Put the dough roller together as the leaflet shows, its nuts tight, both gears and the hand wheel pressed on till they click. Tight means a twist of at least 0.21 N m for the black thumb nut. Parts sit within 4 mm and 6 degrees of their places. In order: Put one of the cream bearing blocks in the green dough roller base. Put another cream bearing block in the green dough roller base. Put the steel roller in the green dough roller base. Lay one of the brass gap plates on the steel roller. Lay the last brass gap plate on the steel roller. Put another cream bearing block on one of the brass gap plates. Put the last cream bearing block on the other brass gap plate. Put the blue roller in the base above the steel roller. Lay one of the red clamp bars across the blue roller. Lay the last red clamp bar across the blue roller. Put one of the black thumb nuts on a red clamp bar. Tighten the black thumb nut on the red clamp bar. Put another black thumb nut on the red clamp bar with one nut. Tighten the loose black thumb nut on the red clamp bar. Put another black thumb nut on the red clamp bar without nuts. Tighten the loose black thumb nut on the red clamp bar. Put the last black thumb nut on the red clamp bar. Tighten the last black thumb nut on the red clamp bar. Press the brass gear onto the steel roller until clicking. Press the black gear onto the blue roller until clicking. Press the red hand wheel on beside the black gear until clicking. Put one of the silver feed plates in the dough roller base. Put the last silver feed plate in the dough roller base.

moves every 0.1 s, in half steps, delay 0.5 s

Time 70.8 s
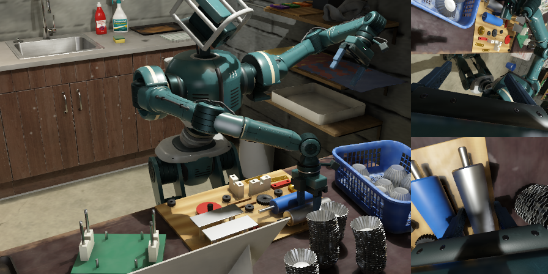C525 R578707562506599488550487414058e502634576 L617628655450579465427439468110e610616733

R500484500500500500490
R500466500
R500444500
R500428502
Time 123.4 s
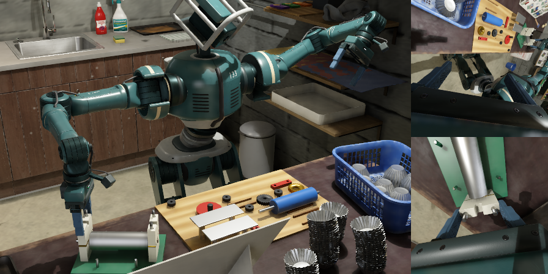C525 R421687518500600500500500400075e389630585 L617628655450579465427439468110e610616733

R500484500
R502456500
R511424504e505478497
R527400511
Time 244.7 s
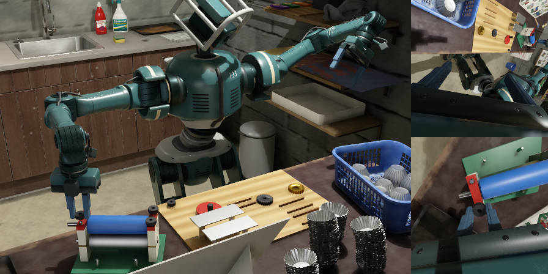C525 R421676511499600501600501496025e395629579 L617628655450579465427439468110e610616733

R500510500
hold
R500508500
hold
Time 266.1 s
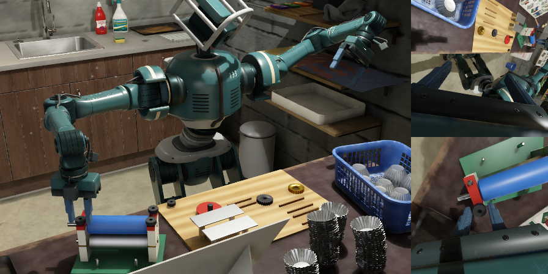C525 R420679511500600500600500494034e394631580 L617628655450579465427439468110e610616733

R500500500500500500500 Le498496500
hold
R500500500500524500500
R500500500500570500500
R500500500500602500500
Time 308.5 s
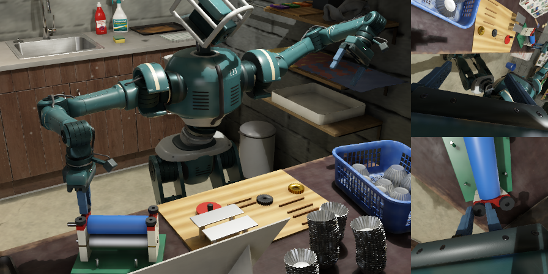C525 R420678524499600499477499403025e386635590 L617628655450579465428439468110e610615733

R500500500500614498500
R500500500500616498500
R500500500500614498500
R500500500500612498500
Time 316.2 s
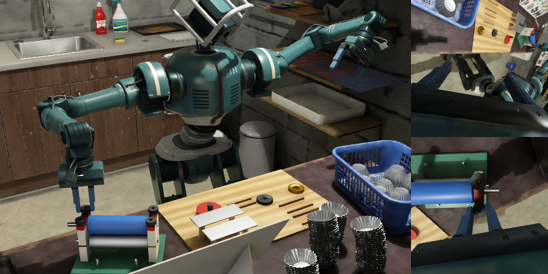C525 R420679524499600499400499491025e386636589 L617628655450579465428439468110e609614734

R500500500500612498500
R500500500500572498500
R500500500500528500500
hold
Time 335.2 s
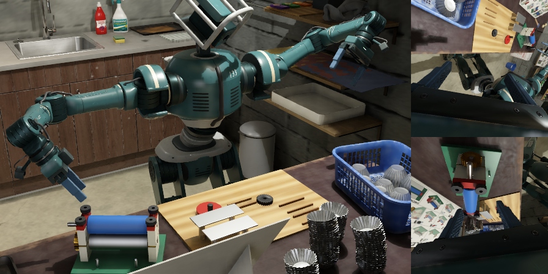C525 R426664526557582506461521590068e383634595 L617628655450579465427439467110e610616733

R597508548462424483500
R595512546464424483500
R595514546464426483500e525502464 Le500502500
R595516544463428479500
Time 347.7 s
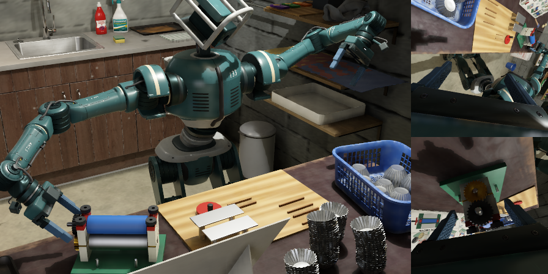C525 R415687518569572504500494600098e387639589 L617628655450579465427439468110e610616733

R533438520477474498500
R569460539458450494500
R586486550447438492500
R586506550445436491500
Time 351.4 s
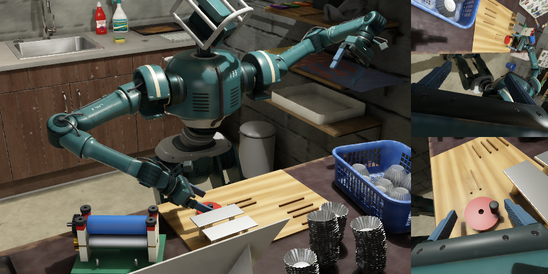C525 R503704569577559523529500404098e394648581 L617628655450579465427439468110e610616733

R500498500500500500460
R500498500500500500460
R500500500500500500460
R500500500500500500460
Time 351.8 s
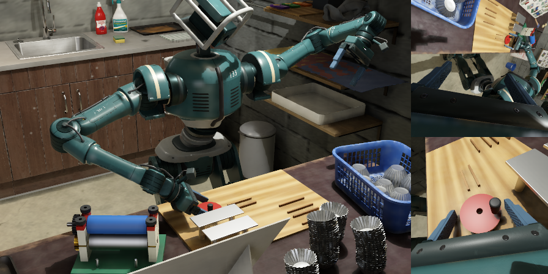C525 R505708569577559523529499404098e396650580 L617628655450579465427439468110e610616733

R500500500500500500460
R500500500500500500490
R500498500500500500490
R500486500500500500490
R500468500
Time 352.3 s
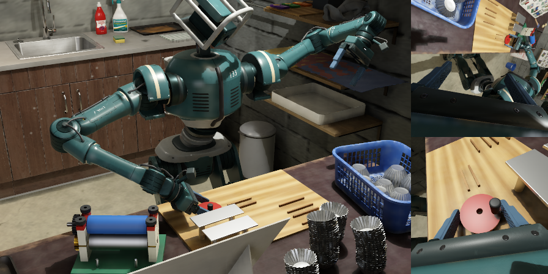C525 R505707569577559523529499404078e396650580 L617628655450579465427439468110e610616733

R500450500
R500440500
R500442500
R500452500
R500470500
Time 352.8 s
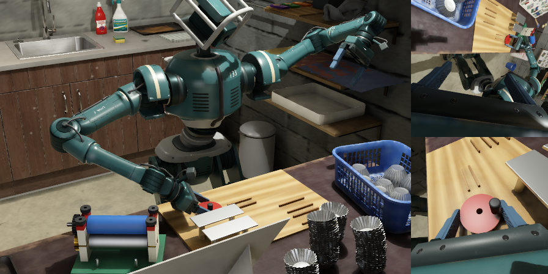C525 R505706569577559523529500404078e396649580 L617628655450579465427439468110e610616733

hold
hold
hold
R475480487511510506500
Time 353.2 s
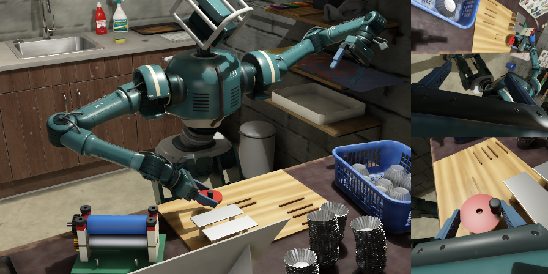C525 R505695569577559523529499404078e394646581 L617628655450579465427439468110e610616733

R446460474525522511500
R421448461540538516500
R409450455553548520500
R407450453560554523500
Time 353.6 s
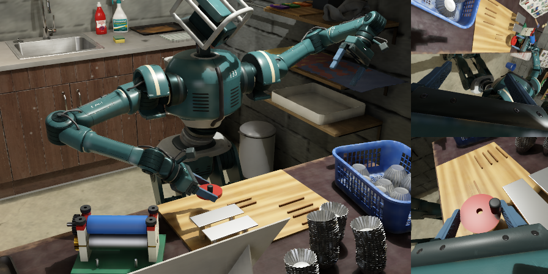C525 R505691569577559523529499404078e393645582 L617628655450579465427439468110e610616733

R409452455560556523500
R411456455560558523500
R416460456560560523500
R418464457558562523500
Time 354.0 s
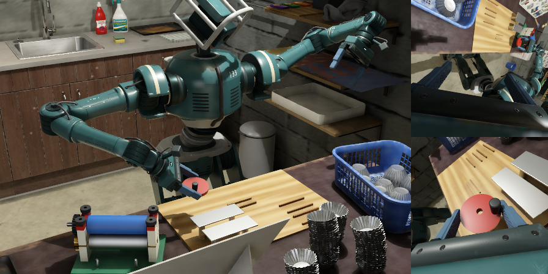C525 R489682562576562520502528404078e385638591 L617628655450579465428439468110e610616733

R418468459557562521500
R418472459557562519500
R420476459555562518500
R422480459552564516500
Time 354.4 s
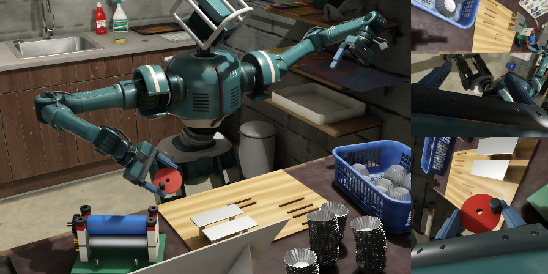C525 R473673553573566517463559428078e381635597 L617628655450579465428439468110e610616733

R421482461552566516500
R421486461554566516500
R418490457554568514500
R416496456551568512500
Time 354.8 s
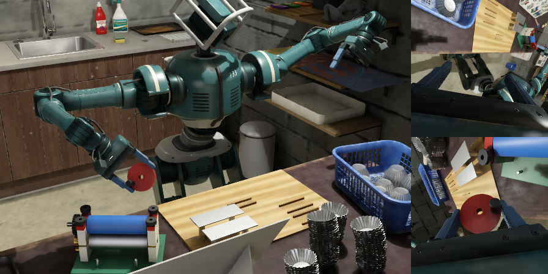C525 R455667545569571513431570482078e379633602 L617628655450579465427439468110e610616733

R414500456549568512500
R409506455549570512500
R407518452547570511500
R404538450545568509500
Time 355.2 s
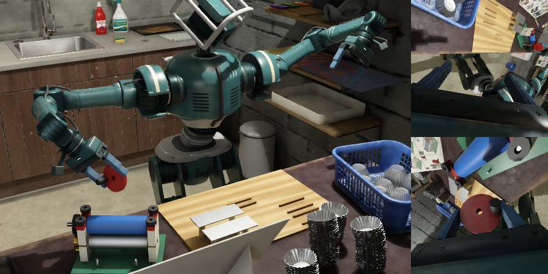C525 R438663536566575508430557543078e379632602 L617628655450579465427439468110e610616733

R411558455540564506500
R441582469527544505500
R474596485513520504500
R505582493
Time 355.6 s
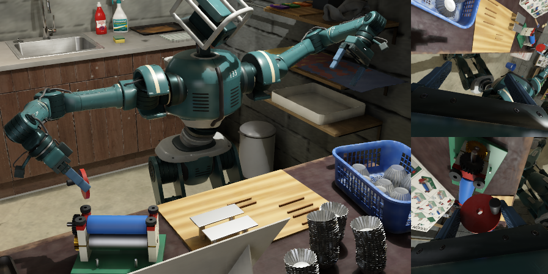C525 R416664525561579502468522592078e382634597 L617628655450579465428439468110e610616733

R522554498
R518526500
hold
hold
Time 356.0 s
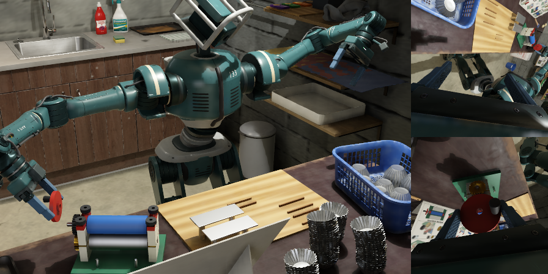C525 R403677518559581500498502600078e384636592 L617627655450579465427439468110e610616733

R502500500500502500500
R504502499
R506502499
R508500498500500502500
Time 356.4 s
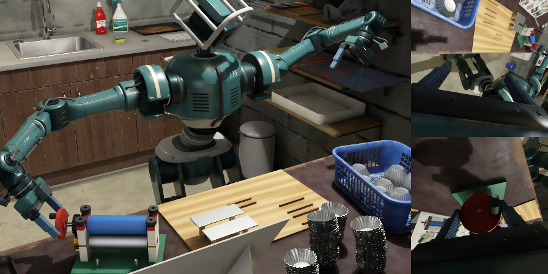C525 R406687518558581499499501600078e385638592 L617628655450579465427439468110e610616733

R512498500
R513498502
R506500501
R502500500
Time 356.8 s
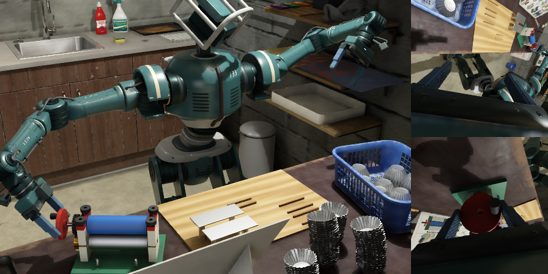C525 R406687518558581499500501600078e385638592 L617628655450579465427439468110e610616733

hold
hold
R508500500
R515500501500500498500
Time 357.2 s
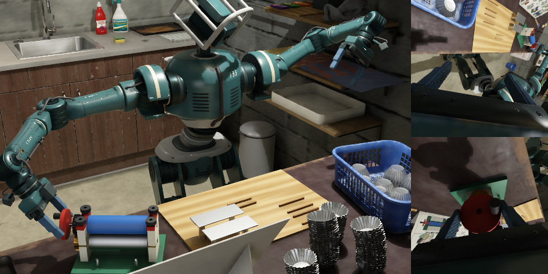C525 R409687518558582499500501600078e384638592 L617628655450579465427439468110e610616733

R515500501
R510500500
R510500500
R512500500
R510500500
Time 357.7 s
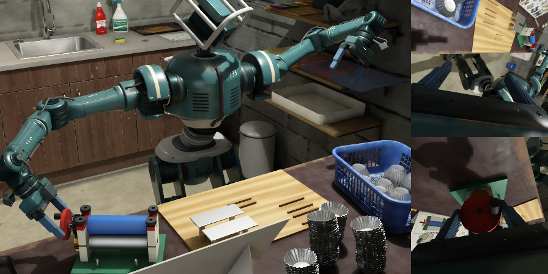C525 R410687518558582499500501600078e384638593 L617628655450579465427439468110e610616733

hold
hold
R504500499
R498500498
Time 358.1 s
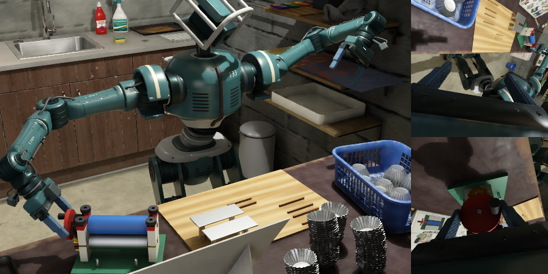C525 R412687518558581499500501600078e384638593 L617627655450579465427439468110e610616733

R496500499
R494500499
hold
hold
hold
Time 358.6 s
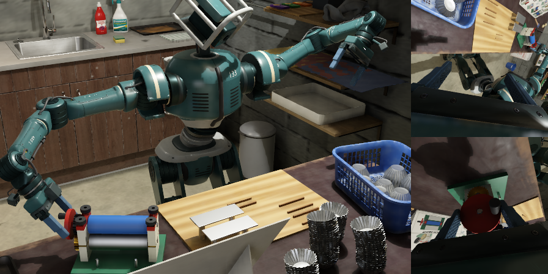C525 R412687518558581499500501600078e384637593 L617627655450579465427439468110e610616733

R498500500500500500514
R498500500500500500513
hold
hold
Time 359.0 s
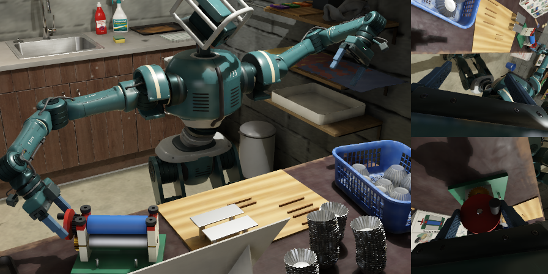C525 R411687518558581499500501600078e384638593 L617628655450579465428439467110e610616733

hold
hold
hold
hold
hold
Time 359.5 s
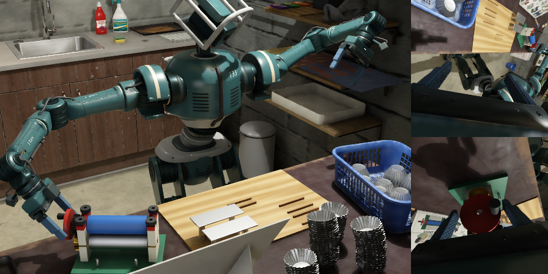C525 R411687518558581499500501600091e384638593 L617628655450579465427439468110e610616733

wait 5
R500494500
R500472500
R500446500
R507418503
R522402508
R552408516497498505500
R582428522492494510500
R604462528486490513500
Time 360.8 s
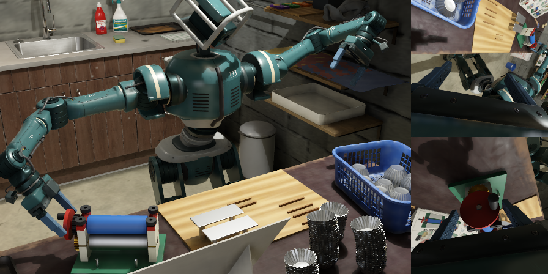C525 R411681518558581499500501600091e384637593 L617628655450579465427439468110e610616733

R615492532485488515500
R617518532483486518500
R617534532484484520500
R614540530484484520500
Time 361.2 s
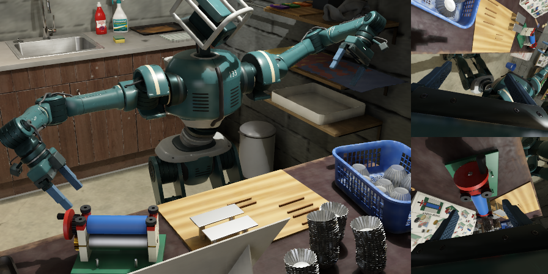C525 R418665520556583498499503600091e383635594 L617628655450579465427439468110e610616733

R612544530482482522500
R612544530484482522500
R612544530484482522500e556530434
R612544528484484522500e567528429
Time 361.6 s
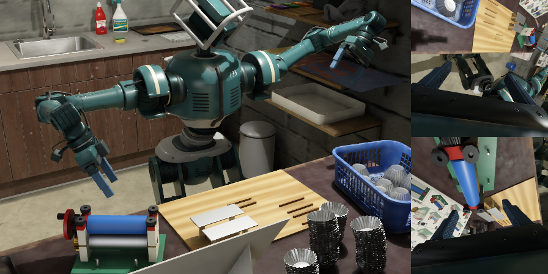C525 R446665527544590491487516598091e384635594 L617628655450579465427439467110e610616733

R612542530486484521500
R612542530488484521500
R610542531490486520500
R595536526491488516500
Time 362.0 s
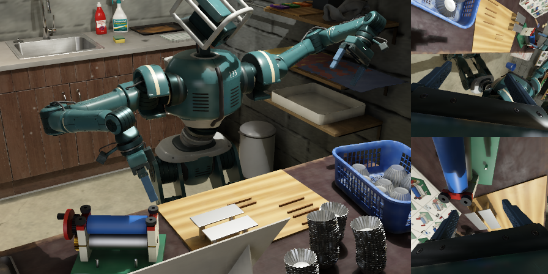C525 R467673533532594485473524593091e389639586 L617628655450579465427439467110e610616733

R578530523492490512500
R543516512497496507500
R515506505
R502500500500500500500
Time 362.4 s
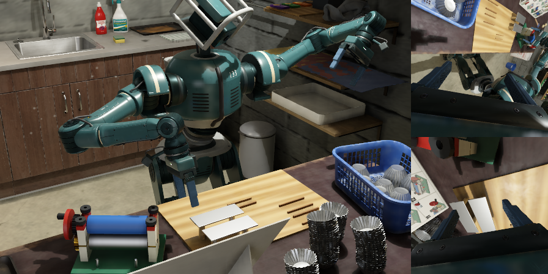C525 R491682539519596478459528587091e407646570 L617628655450579465427439467110e610616733

R498500500
R498500500500498500467
hold
hold
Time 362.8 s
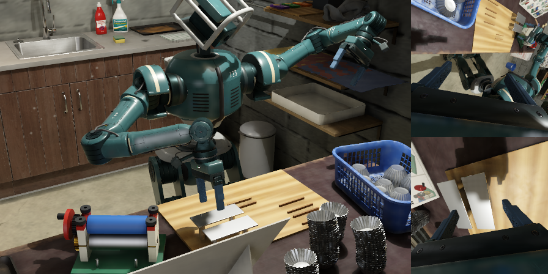C525 R505687543513596476452528583091e424651562 L617628655450579465427439467110e610616733

hold
hold
hold
R502504498
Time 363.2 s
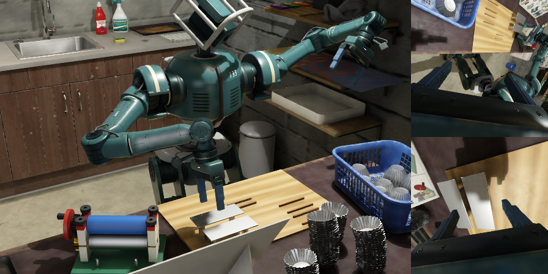C525 R504688543513596476451528583080e424651562 L617628655450579465427439468110e610616733

R505528493
R508554488
R505554487
R504538491
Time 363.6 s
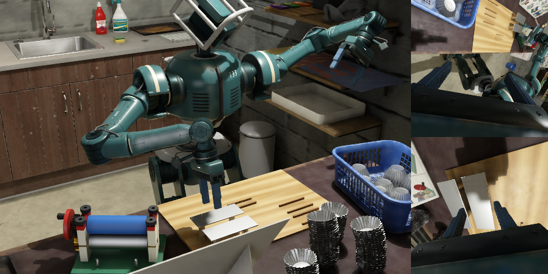C525 R504688543513596476451528583058e424651562 L617628655450579465427439468110e610616733

R503518495
hold
hold
hold
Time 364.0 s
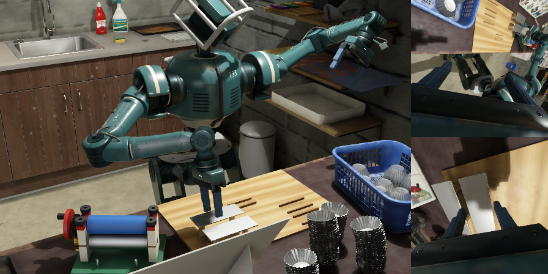C525 R505695541513596476451527583058e425653562 L617628655450579465427439468110e610616733

R500498500500502500460
R500498500500502500460
R500500500500500500460
R500500500500500500490
R500490500500500500490
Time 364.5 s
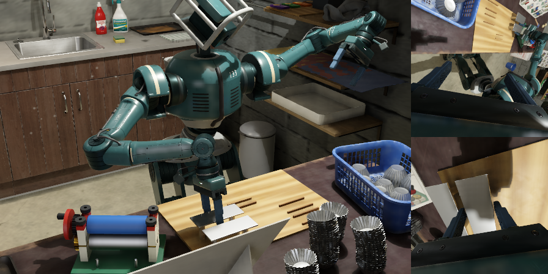C525 R506698540513596476451528583058e425655563 L617628655450579465427439468110e610616733

R500472500500500500490
R500454500
R500444502
R502442500e507474493
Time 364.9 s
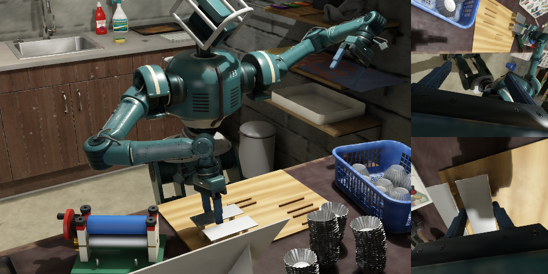C525 R506698540513596476452528583052e425655563 L617628655450579465427439468110e610616733

R502448500e505472493
R500462500
R498482500
R500494500
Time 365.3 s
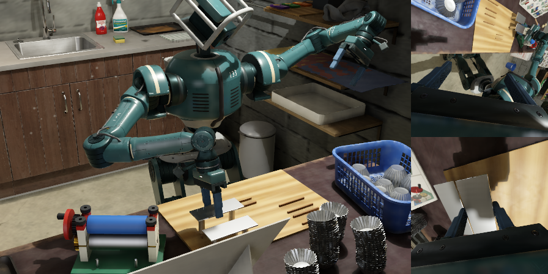C525 R506692540513596475452528583052e426653562 L617628655450579465427439468110e610616733

hold
hold
R467494498498506500500
R432486497498512498500
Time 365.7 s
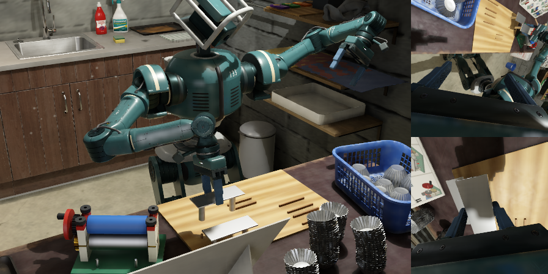C525 R506682540513596476452528583052e427648561 L617628655450579465427439468110e610616733

R403474495498520498500
R387468494496524501500
R381472495496528501500
R381484495496530499500
R378500494494530499500
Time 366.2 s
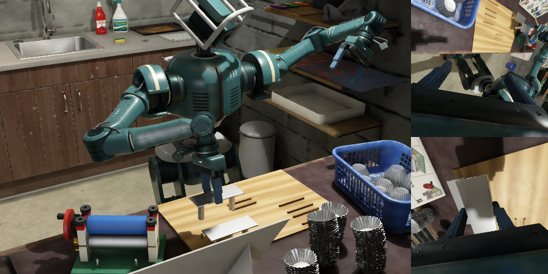C525 R504682540512596475453528584052e425648561 L618628655450579465428439467110e610616733

R378514494492530500500
R385526495494528499500
R392534491494526499500
R412534487496520499500
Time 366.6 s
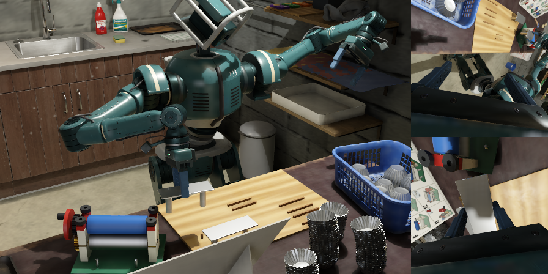C525 R477675539508595469471532590052e400642574 L617628655450579465428439468110e610616733

R434532485496514499500
R465530478
R487532474
R498520482
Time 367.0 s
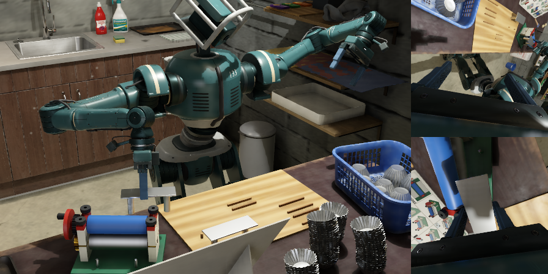C525 R455678538502593464489536593052e387638589 L617627655450579465428439468110e610616733

hold
hold
hold
R500502498500502500500
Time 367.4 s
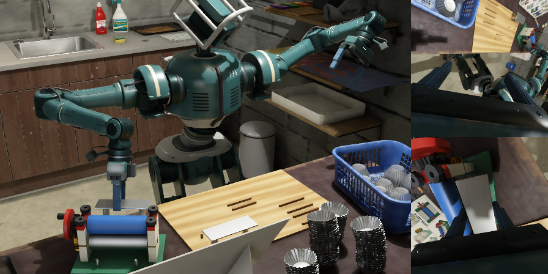C525 R440686535499592461499539592052e380633600 L617627655450579465427439468110e610616733

R502504498
R502508500502502500500
R502508500
R500508498504500499500
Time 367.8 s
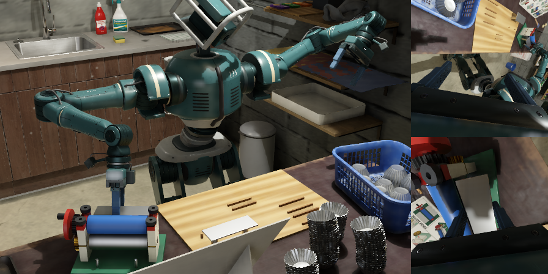C525 R440688532499592461499539592052e381634598 L617628655450579465427439468110e610616733

R502512498506500501500
hold
hold
R502510500502498500500
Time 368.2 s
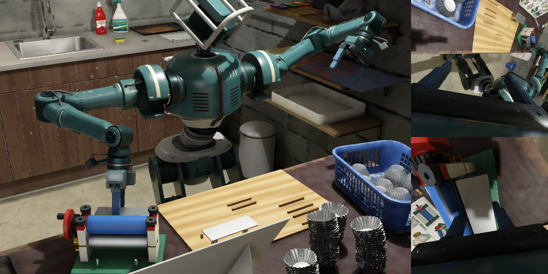C525 R440689532498592462500538592052e381634598 L617628655450579465427439468110e610616733

hold
hold
R502504502496496501500
R502500502492494502500
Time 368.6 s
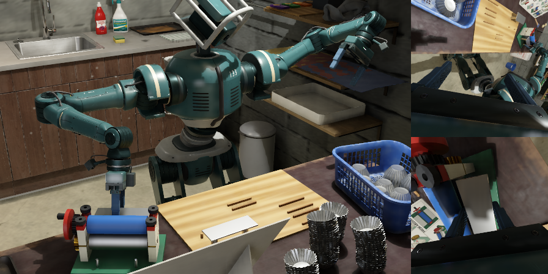C525 R440690532498593464501536593052e382635597 L617628656450579465427439468110e610616733

R502492502492496502500
R502486500
hold
R500496500
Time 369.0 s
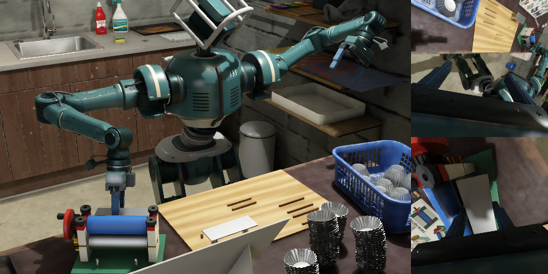C525 R440690532498593464501536593052e382634597 L617628656450579465427439468110e610616733

hold
hold
R500502500498502500500
R498504500
